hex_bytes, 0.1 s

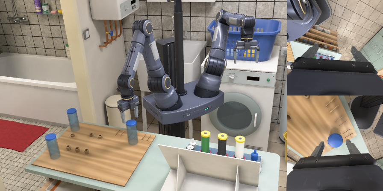R -149 952 1546, 1 100 0, 78 -1 62, 74. L 538 772 1797, -2 98 -20, 99 0 -12, 110. Base. Camera 1125, -4 47 88, 100 8 0

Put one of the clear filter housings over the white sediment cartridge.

80480280C80080080052A800800800800800800000800800800
